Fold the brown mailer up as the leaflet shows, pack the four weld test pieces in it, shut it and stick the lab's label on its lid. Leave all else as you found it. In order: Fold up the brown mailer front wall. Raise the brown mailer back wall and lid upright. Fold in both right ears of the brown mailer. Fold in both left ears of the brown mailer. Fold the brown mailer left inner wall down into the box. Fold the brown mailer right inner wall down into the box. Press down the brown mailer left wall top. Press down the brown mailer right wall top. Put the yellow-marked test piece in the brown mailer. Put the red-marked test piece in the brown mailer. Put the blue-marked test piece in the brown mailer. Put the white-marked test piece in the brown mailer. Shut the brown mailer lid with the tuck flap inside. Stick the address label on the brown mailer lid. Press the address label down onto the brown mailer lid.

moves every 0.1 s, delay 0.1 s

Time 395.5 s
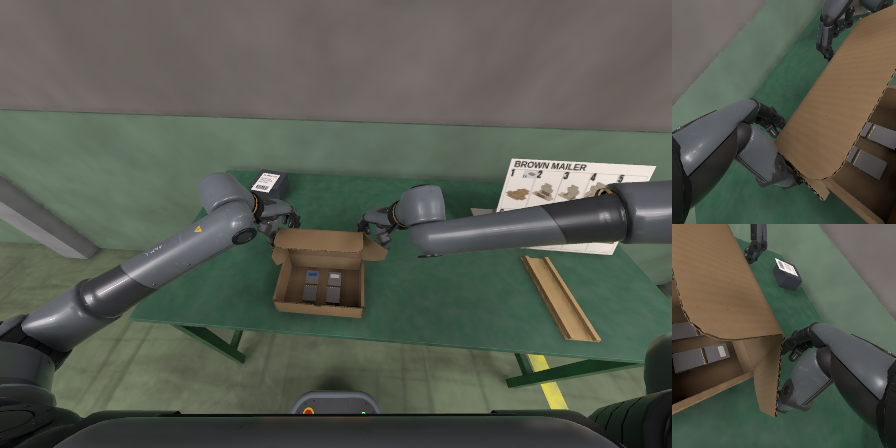C549 R526627341503600493450507586063t516507624i527587624m506587624r487540566e610539285 L465621344501600494449495414064t517494624i527414625m506413624r484413621e389590264 E500549

R494499493502501503500
R494499494502501502500e502501499
R496498496501501501500t503499500
R498499498t503500500
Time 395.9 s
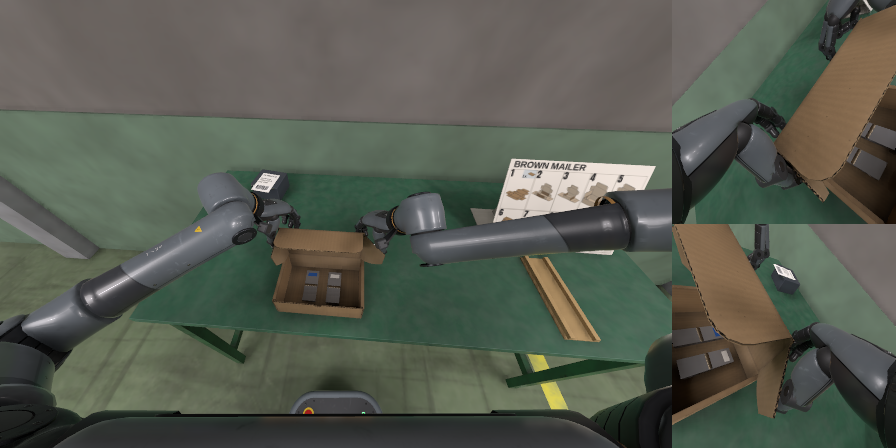C549 R524627339500600496451504587064t516506623i527587624m506587624r487540566e611540284 L465621344501600494449495414064t516494624i527414625m506413624r484413621e389590264 E500549

Lt501499500
hold
L500500499
R498499497503501501500t503500500 L499500497503501500500
R496499494505501502500 L499501495505503499500
